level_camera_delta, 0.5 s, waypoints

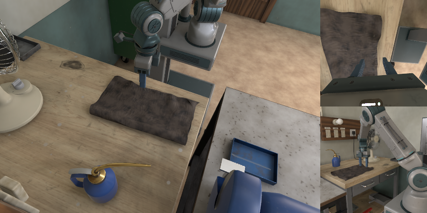R -12 524 523, -1 100 0, 19 0 98, 53. Camera 590, 6 79 60, 100 -8 0

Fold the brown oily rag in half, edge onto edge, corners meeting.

R579501473499545499500
